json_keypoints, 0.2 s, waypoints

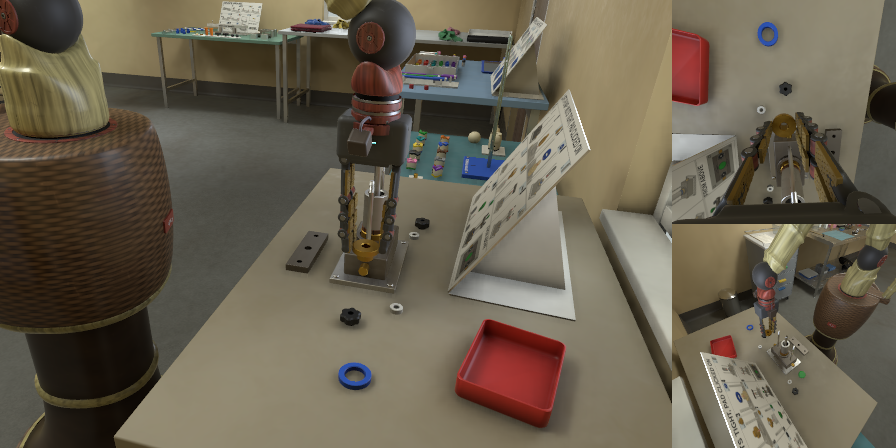R 568 -259 918, -1 1 -100, -96 28 1, 37. Base. Camera 495 -913 1263, 4 89 -44, 100 -3 3
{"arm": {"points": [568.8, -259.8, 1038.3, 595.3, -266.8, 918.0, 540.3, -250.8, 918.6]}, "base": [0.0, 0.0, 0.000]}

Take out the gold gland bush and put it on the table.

{"arm": {"points": [563.0, -259.6, 993.3, 585.4, -266.1, 873.2, 539.7, -252.8, 873.4]}, "base": [0.1, -0.1, 0.000]}
